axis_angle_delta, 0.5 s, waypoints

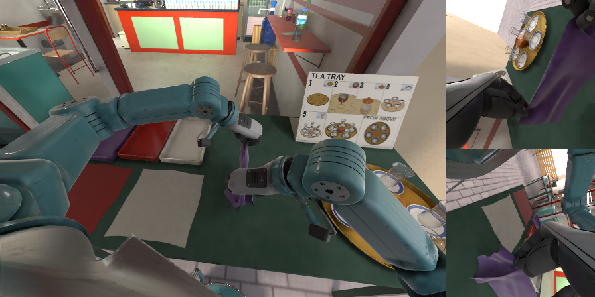R 354 92 172, 39 17 -91, -38 93 1, 0, tips 14 44 122, 17 56 124, 4 54 123. L 513 154 171, 39 16 -91, -38 92 0, 0, tips 15 -47 124, 20 -61 125, 4 -55 126. Base. Head 28 46. Camera 142 38 536, 61 33 -72, 47 -88 0

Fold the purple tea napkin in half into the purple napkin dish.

right position: 0.0 0.0 0.0; thumb: 0.5 2.5 -1.3; index: 0.3 -1.9 -0.8; middle: 0.1 -0.5 -0.2
left position: 0.0 0.0 0.0; rotation: -0.96 -0.07 -0.26 0.1; gripper: 0.0; thumb: 0.4 -3.1 -1.7; index: 0.0 1.9 -0.8; middle: 0.1 1.1 -0.6
base: -1.2 4.0 0.5
